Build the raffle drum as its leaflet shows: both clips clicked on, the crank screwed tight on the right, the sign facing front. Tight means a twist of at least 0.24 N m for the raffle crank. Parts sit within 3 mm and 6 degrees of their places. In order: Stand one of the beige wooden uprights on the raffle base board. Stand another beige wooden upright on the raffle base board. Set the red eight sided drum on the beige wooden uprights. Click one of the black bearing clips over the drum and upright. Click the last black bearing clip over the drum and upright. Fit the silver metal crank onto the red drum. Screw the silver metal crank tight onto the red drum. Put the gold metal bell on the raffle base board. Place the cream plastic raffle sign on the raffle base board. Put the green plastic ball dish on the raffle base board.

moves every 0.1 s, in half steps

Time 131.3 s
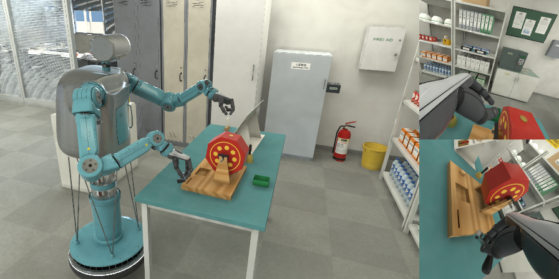C523 R480673540518596480592491539000t516540624i521554625m505554626e392647500 L530617606513560421401500484001t516465623i516443624m507456574e446624678

R550474474494466494500 L497528401496518501500t499502501i499496501m499500501e511490451
R553474479494464494500 L497530403496518499500
R556476488494464494500 L497532413496516499500t499507502m500500502
R559474493494466492500 L497534428498514499500
R561474500494466492500 L499534456498508499500
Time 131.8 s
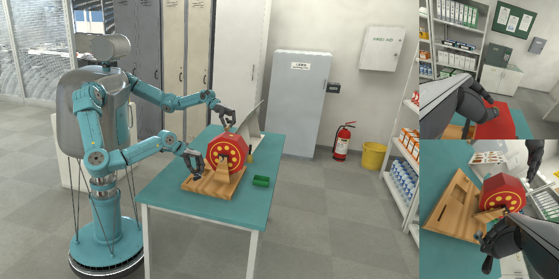C523 R496666536530594481574490566000t516540624i521554625m505554626e402638495 L529626583501558418400500499004t515467624i516440625m506456574e448622664

R563474505492464493500 L499530483
R566474510492464493500 L501520498
R567474512492464493500
R567474512494464494500
R567474512494466494500
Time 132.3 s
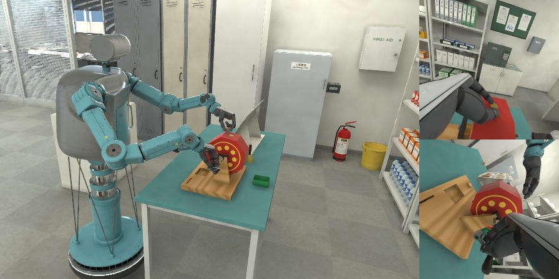C523 R514659539540591487548492587000t516540624i521554625m505554626e418631500 L529629582501557418400500499005t515468624i516439625m506456574e447623662

R563476519494468492500
R557478526494472492500
R541486529495482496500
R523494528
R509500518
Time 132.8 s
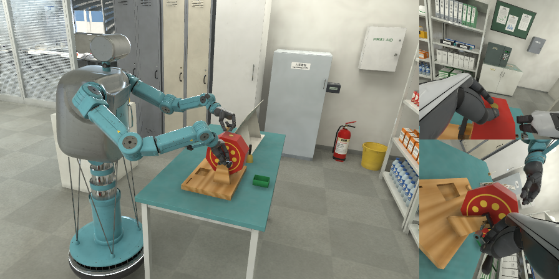C523 R525655545545589491532494594000t516540624i521555625m505554626e431626509 L529629582501557418400500499005t515468624i516439625m506456574e447623662

R503500505501500498500
hold
hold
L500502500
L497512501
L497522501
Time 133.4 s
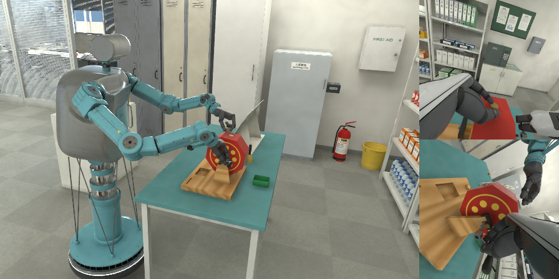C523 R525655546546589491532493595000t516540624i521555625m505554626e431626510 L529630582501557418400500499005t515468624i516439625m506456574e447624662

L499526502
L500524500
L500524500
R500500500 L501522498t496500500
L501524498t495500500
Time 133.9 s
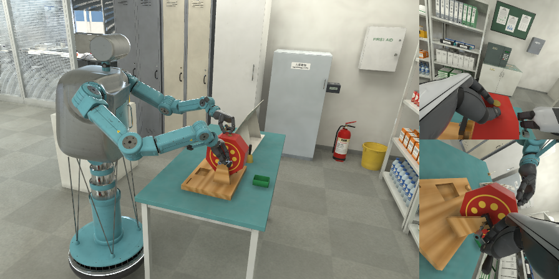C523 R525655546546588491532493594000t516540624i521555625m505554626e431626510 L529633583501556417400501499005t519468625i516440625m506456574e446625662

Lt494499500
Lt493499500i499498501
Lt492499499
Lt491499499i499497501
hold
L501524498t490499499
Lt489499499
hold
R504504501506498495500 Lt488499499
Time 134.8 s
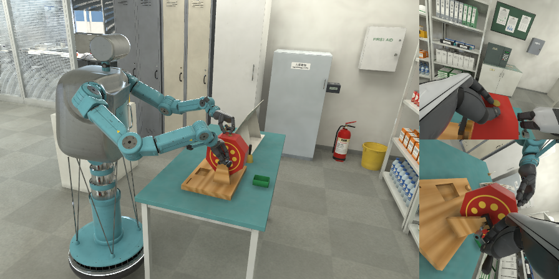C523 R525655546546588491532493594000t516540624i521555625m505554626e431626510 L529633582502556417400501499005t519467624i516439625m506456574e446626662

R505508506509496490500 Lt487500499i498497500
R505510506512494487500t502512496m500494497
R505508506512494487500 Lt487500499
R505506506509496492500 Lt486500499
R505504506 Li499498501
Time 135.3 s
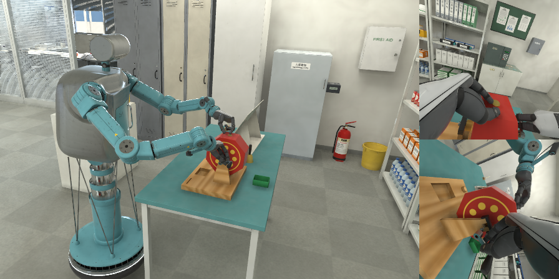C523 R526656548554584501527481595000t516540625i521555625m505553625e428630509 L528633582501556417400501499005t518467624i515438625m506456574e446625662

R505500504 L502526501t494498500i500502500
R503498503 Lt497494498i501507498m500500497
R504498501 Lt498491497i501509497
R504498501 Lt498494498i501505498m500500497
R503498503493500502500 Li500499501m500500497
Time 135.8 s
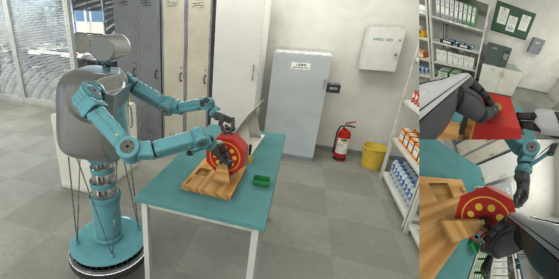C523 R526656549554584501527481595000t516540625i521554625m505553625e428630510 L529634583501556417400501499000t518462623i517448622m506456572e446626662

R505498506486500504500 L501520498t498498500i500498502m500500497
Lt497497499i499499501m500500497
L501522498t497498499i499497501m500500497
R501500498499500502500 Lt497500500i499495502m500500497
L499524497t497501500i499493502
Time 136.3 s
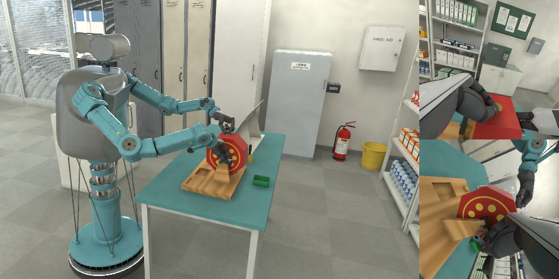C523 R526655549552585496527488596000t516540625i521554625m505553625e430628510 L529634583502556417400501499000t518462623i517449622m507456567e445626662

R502502501 Lt497502501m500500499
Lt497503501i498492503m500500502
Li498492503m500500503
R504504499t500513496m500495498 Lt497504501i498492503m500500504
hold
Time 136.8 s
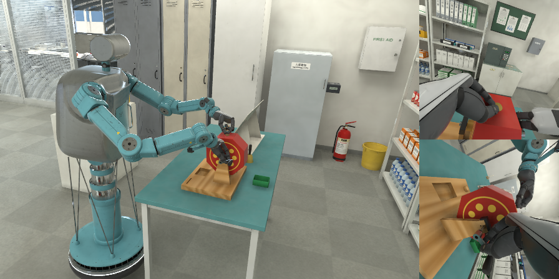C523 R526656549552585496527488596000t516540625i521554625m504554626e430628511 L529634583502556417400501499000t519462623i517449622m507456569e445626662

Lt497504501i498491503m500500502
Lm500500502
hold
hold
R504502501497498503500 Lt497504501m500500501
R505502504492498506500
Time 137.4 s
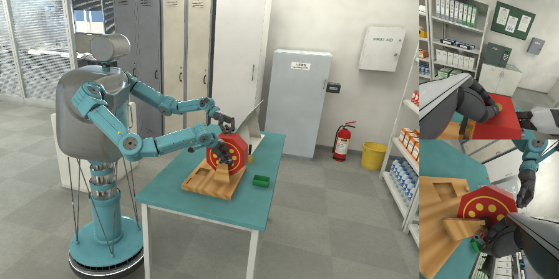C523 R527656549551586495526490596000t516540625i521554625m504554626e431628511 L529634583502556417400501499000t518463623i517449622m507456572e445626662

R504502508490500505500
R504500508491500503500
R505502506494500505500
R505502504500500506500
R506504500506500514500
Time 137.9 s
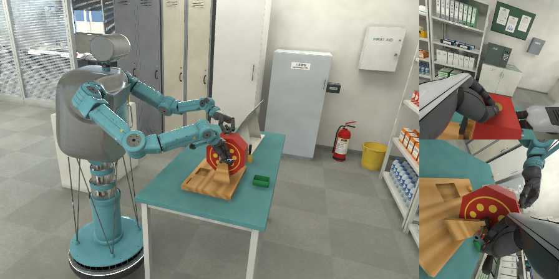C523 R527656551546588491527496596000t516540625i521554625m504554626e434625513 L529634583502556417400501499000t518463623i517448622m507456572e445626663

R509506499508500521500
R509508497510500528500 L501524496503502503500
R509508497510500528500
R507506498507500519500
hold
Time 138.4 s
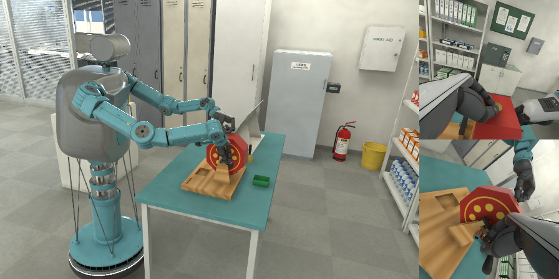C523 R528657550528596498527494596000t516540625i521554625m504554626e441618520 L529634583501556417400501499000t519463623i517448622m507456572e446626662

L499526497
hold
Rt501510497i500495499m500496498
Rt500503499i500498499m500499499
Rt500499500i500501500m500501500
R503504499t500499500m500501500
Rt500498500i500502500m500502500
Rt500498500i500503500m500503500
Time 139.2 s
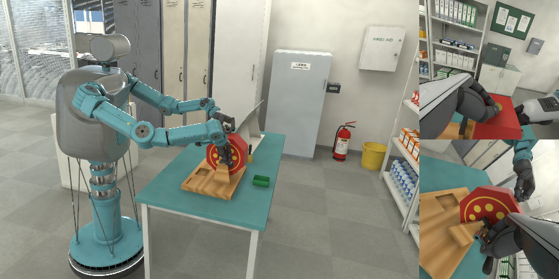C523 R528657550528596498527494596003t515538625i521556625m504555626e441618520 L529634583501556417400501499000t518463623i517448622m507456572e445626662

Rt500494500i500506500m500506500
Rt500494499m500506500
Rt500496499i500503500
hold
R503498499502502501500
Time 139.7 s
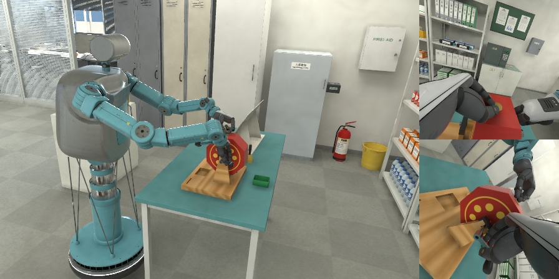C523 R528657550528596498527494596014t515532624i521560625m504562626e441618520 L529634583501556417400501499000t518463623i517448622m507456572e446626663

R500484492512508508500i500502500m500500499
R498470485523516513500t500498500i500504500m500501499
R499466483527522515500
R498472485529522515500t500497500i500503500m500503500
R497484489529522515500t500497500i500502500
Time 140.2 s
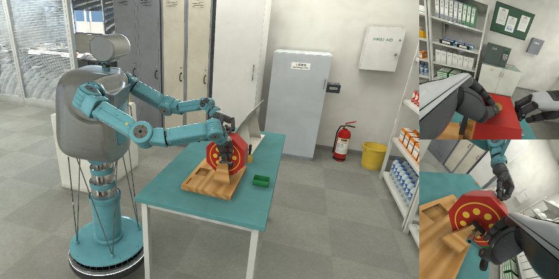C523 R526650548519597513542480589018t515530624i521564625m504563625e441617518 L529634583501556417400501500000t518463623i517448622m507456572e445626662

R498494493529522515500t500497500i500503500m500503500
R500498494529522515500t500492500i500508500m500508500
R500500494529522515500t500487500i500513500m500513500
R497502495529522515500t500483500i500516500m500517500
R497502495529520515500t500482500i500518500m500518500
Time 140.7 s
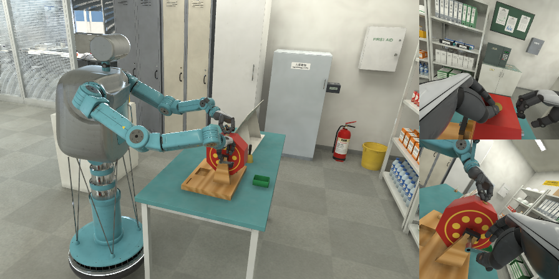C523 R525649547511593536562466570044t515518624i521577625m504576625e438621515 L529634583501556417400501500000t518463623i517448622m507456572e445626662

R497502495529520515500t500482500i500518500m500518500
R499502497529522515500t500487500
R497502497527522515500
R497502495527522515500
R497504495529522515500
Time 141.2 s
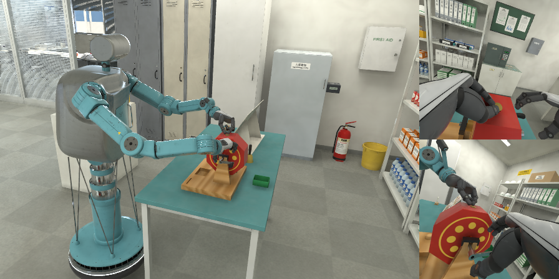C523 R523648547508582556579460547080t515499624i521594625m504594625e433627513 L529634583501556417400501500000t518463623i517448622m507456572e445626662

R497504497529522515500
R497504497529522515500
R497502497529520515500e474524490
R497504497529520515500
R497504497529522515500
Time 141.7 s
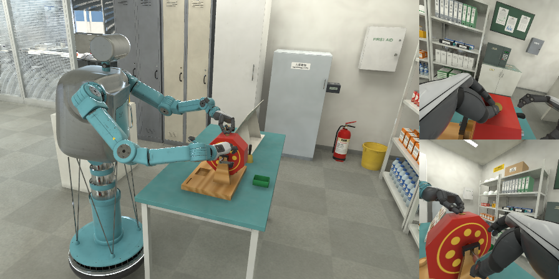C523 R522647547511566575591463519080t515499624i521594625m504594625e426634511 L529634583501556417400501500000t518463623i517448622m507456572e446626662

R495504496529522515500
R495504496529522515500
R497504497529522515500
R496504499529522515500
R494504498529522515500
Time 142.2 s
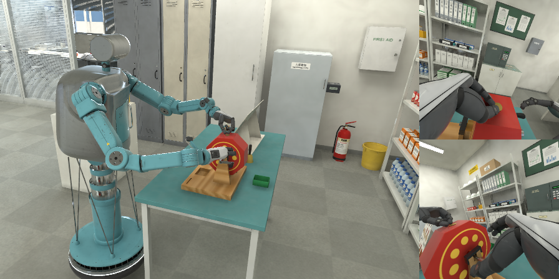C523 R521647547520546587597475491080t515499624i521594625m504594625e418642510 L529634583501556417400501500000t518463623i517448622m507456572e446626662

R494504498529520515500
R494504498527520515500
R496504501527522515500
R496504501529522515500
R496502501527520513500
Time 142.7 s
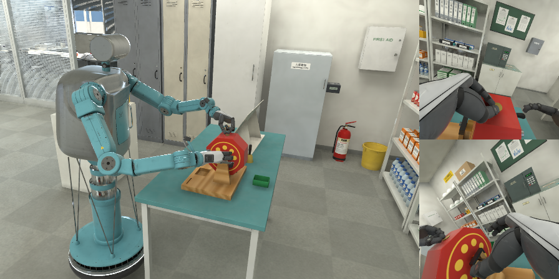C523 R519646547532526591595494468080t515499624i521594625m504594625e409647510 L529634583501556417400501500000t518463623i517448622m507456572e446626662

R498502499519512508500
hold
hold
hold
Rm500499500
Rt500497500i498503500m500488499
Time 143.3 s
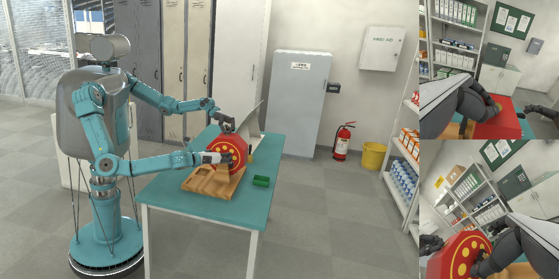C523 R519646547537520591593500463080t515499624i521594625m504594625e407648511 L529634583501556417400501500000t518464623i517448622m507456572e446626662

Rt500493500i496508500m501462482
Rt500490499i495509499m501454463
Rt500492498i496507498m502465456
Rt500495499m501484469
Rm501496487
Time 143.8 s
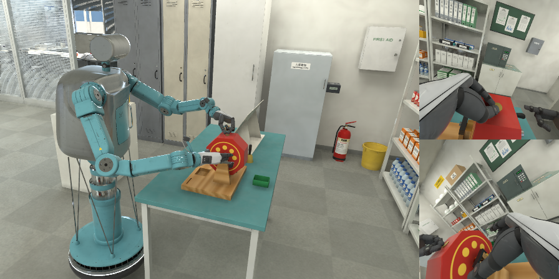C523 R519646547537520591593500463070t515489623i516601625m506545582e407648511 L529634583501556417400501500000t518464623i517448622m507456572e446626662

Rm500498493
Rm500499495
R507512498499502502500t500505501i499496500
R516530495t500509501
R521546492t500509501i500497500
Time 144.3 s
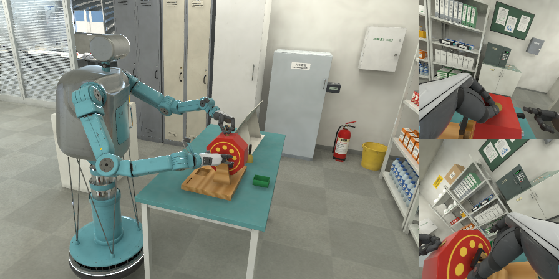C523 R520649547537521591593500462062t515492624i515595627m506543575e408649512 L529634583501556417400501500000t518464623i517448622m507456572e446626662

R521556492t500507501i500502499
R514566494t500504500
R507574498i500505498
R491578503t500504501m500500499
R472574510t500508501i500499500m500500497
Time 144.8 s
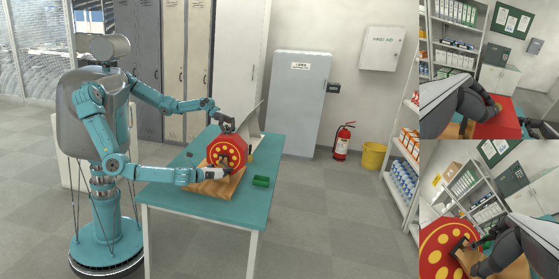C523 R522666546537520591593500462053t515500624i516593627m506543574e411652520 L529634583501556417400501499000t518464623i517448622m507456572e446626662

R451562516t500512501i500494501
R437544522i500495500m500500497
R430522524m500500497
R427500526t500504500i499499500m500500497e421514478
R432478523t500504499i499500499m500500497e425502466
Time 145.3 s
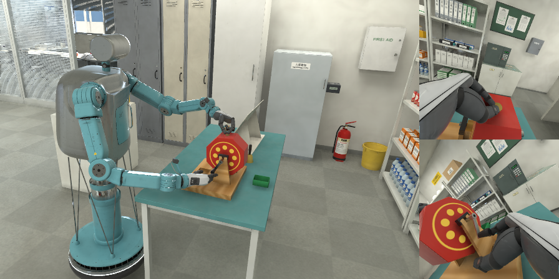C523 R505675552538521590592500462038t515511625i516585628m506543569e393658520 L529634583501556417400501500000t518464623i517448622m507456572e446626662

R439458521500498500500i500500499m500500497e437494460
R455440517t500486499i500510497m500500503e454488459
R473426513i501514496e474484461
R494422505i500513497
R514424496i500505498m500501504
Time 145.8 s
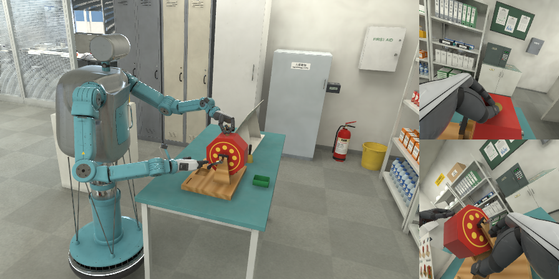C523 R494658556537522590593500462052t515501624i515593626m506543571e383655510 L529634583501556417400501500000t518464623i517448622m507456572e445626662

R535430488i500501499
R554440481
R568460477m500500501
R575480475
R577504474
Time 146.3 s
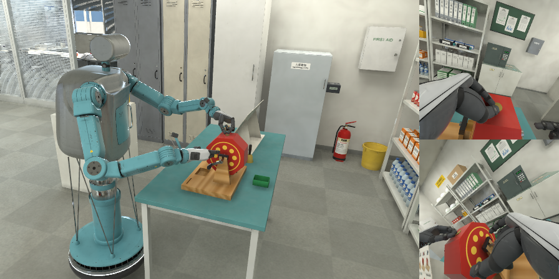C523 R508645551537521591593500463055t515499624i515594625m506544574e398651509 L529634583501556417400501499000t518464623i517448622m507456572e445626662

R575526473
R566546476
R551562482
R533574489
R512582495
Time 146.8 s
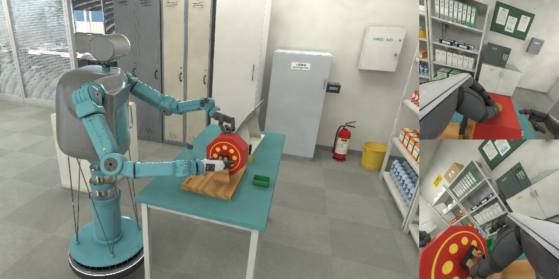C523 R523657546536521591593500463055t515499624i515594625m506544574e411650516 L529634583501556417400501499000t518464623i517448622m507456572e445626662

R491582501
R472576508
R453566517
R434558524t492491499
R419548532t485483499
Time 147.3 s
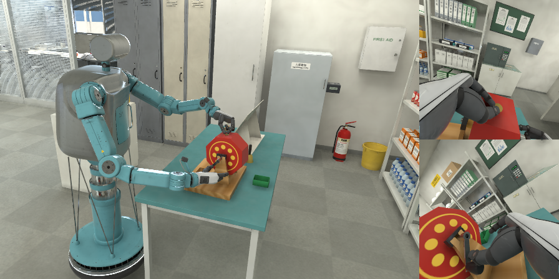C523 R516671548538519590592501461036t534517625i515594625m506544574e404655522 L528633582501556417400501500000t519465624i518449622m507456572e446626662

R412532535t477477499 L503528499
R412510534t472471498
R422484530t469471497
R438458525t468472494
R457438518t473475492
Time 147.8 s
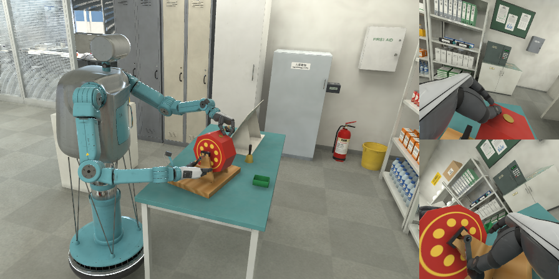C523 R497667554538521590592502461052t521501625i515594625m506544574e385658516 L528636582500557418400500500003t521467624i516441625m507456573e445626662

R478426510t477480491 L501510503t493501500i500498500m500500502
R504418501t485487493 L501510503t494502500
R528424492t507506503 L500514500t493504501
R546436485t514513507 L500516500
R560454481t515514507 L499516502t492506501
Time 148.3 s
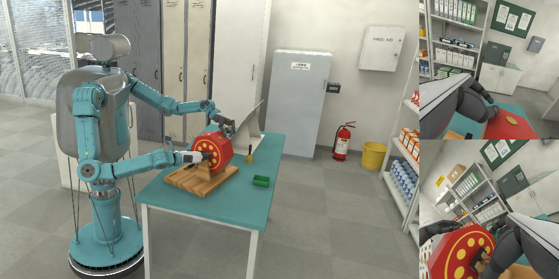C523 R500648553537521591593500462066t506488621i515594625m506544574e390655511 L529637582501557418400500499001t519463623i516439625m507456574e445626662

R572474478t508509503 L499518502t490507501
R575498475t504506501 L499518502t489508501
R575520475t502504500 L497520501t488509501
R565540478 L497520503t487510501
R554558481 Lt486511501
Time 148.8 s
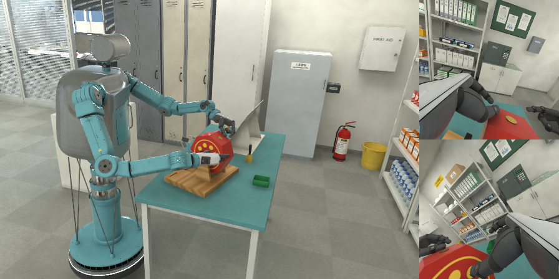C523 R519649547536521591593500463055t515499624i515594625m506544574e407650513 L529637582501556417400500499000t520463623i516439625m507456575e445626662

R535572488 Lt485512502
R514580494 Lt484513501
R493580502 Lt483514501
R474576511 Lt482514501
R455564516 Lt482515501
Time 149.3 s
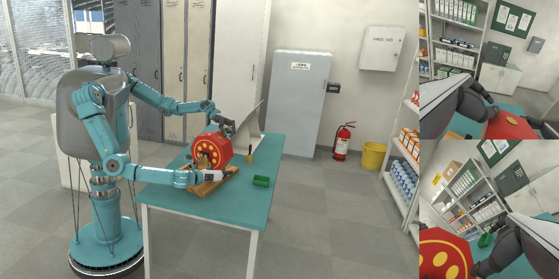C523 R521668546537521591593500463054t515499624i515594625m506544574e410653522 L529637582501556417400500499002t519464624i516439625m507456575e445626662

R440548519 Lt481515500
R430528522 L497522503t481514500
R425508525
R427484526 Lt481514499
R436462524
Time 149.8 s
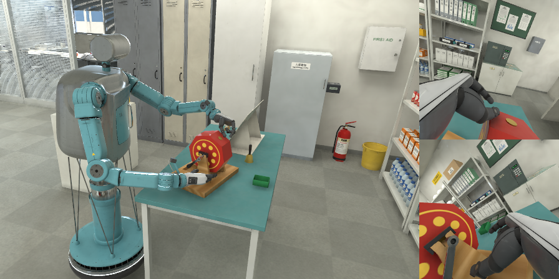C523 R503674552537521590592500462054t515499624i515594625m506544574e391660522 L529637582501556417400500499004t517467624i516439625m507456575e445626661

R448444520 Lt481514499
R464430514
R485424508 Lt481512499
R506422500 Lt483511499
R528426492 Lt484511499
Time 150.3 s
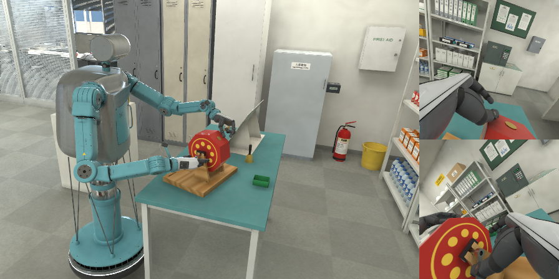C523 R495656555537521590593500462054t515500624i515594625m506544574e384657514 L529637582501556417400500499007t513470624i516439625m507456575e445626661

R545434484
R553452483 Lt485510499
R555474484
R548494486 Lt486509499
R538504487
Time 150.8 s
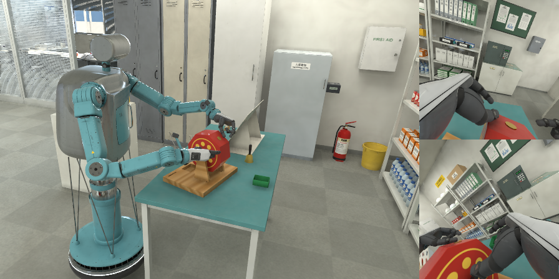C523 R508645551537521591593500463054t515500624i515594625m506544574e397653512 L529637582501556417400500499007t513470624i516439625m507456575e445626661

R523506493 Lt486509500
Lt487508500
R503502499
hold
Lt488509499
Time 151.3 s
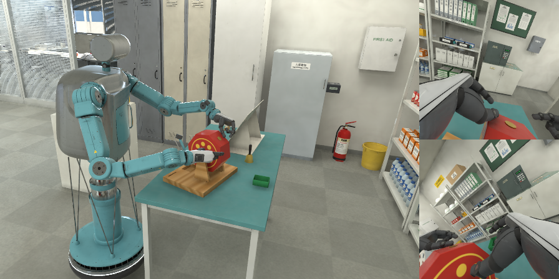C523 R511646550537521591593500462054t515500624i515594625m506544574e400653513 L529637582501556417400500499006t514468625i516439625m507456575e445626661

hold
hold
R499498502
Lt489508500
hold
hold
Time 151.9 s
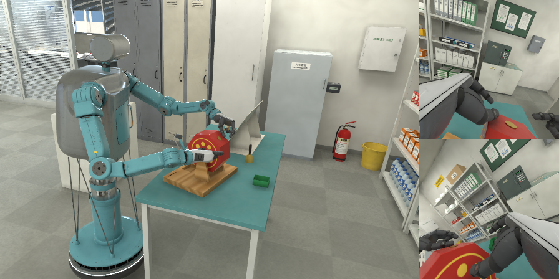C523 R511645550537521591593500462054t515500624i515594625m506544574e400653513 L529637582500557418400500499006t514469624i516439625m507456575e445626661

R489498480
R473496460
R455500450500504500500 Lt489507500
R444508458500508500500
R440528486500516500500 Lt490507500
